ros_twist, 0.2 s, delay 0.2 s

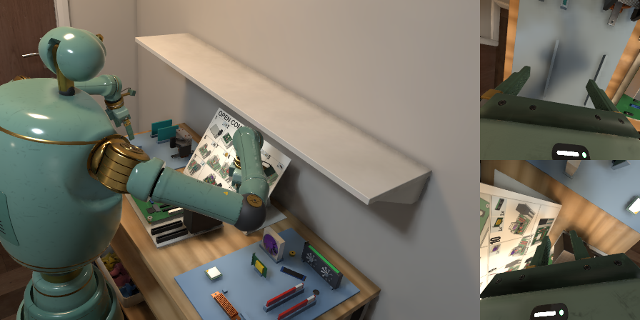R 473 -295 148, 0 0 -100, -89 -46 0, 38. L 468 319 123, 25 -5 -97, -17 -98 0, 110. Base. Camera -404 -942 964, 68 51 -53, 66 -75 11

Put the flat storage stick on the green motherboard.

right_twist: {linear: {x: -0.019, y: -0.194, z: -0.014}, angular: {x: 0.01, y: 0.01, z: -0.15}}
right_gripper: {position: 0.038}
left_twist: {linear: {x: 0.000, y: 0.000, z: 0.000}, angular: {x: 0.00, y: 0.00, z: 0.00}}
left_gripper: {position: 0.110}
cmd_vel: {linear: {x: 0.000, y: 0.000}, angular: {z: 0.00}}
